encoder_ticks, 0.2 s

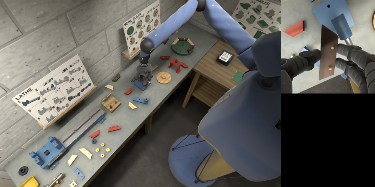R joints 109 10 -112 102 -67 14 -59, 700 100 1021, 0 1 -100, -49 -87 -1, 24, tips 0 -24 176, 15 23 177, -15 22 178. Torso joints 754. Base. Camera 141 698 2106, 38 -38 -84, -71 -70 0
3287,2161,771,3212,1281,2205,1378,24,0,-24,176,15,23,177,-15,22,178,754,0,0,2048

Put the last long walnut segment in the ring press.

3295,2208,752,3224,1283,2210,1328,9,0,1,165,15,2,170,-15,1,169,755,0,0,2048
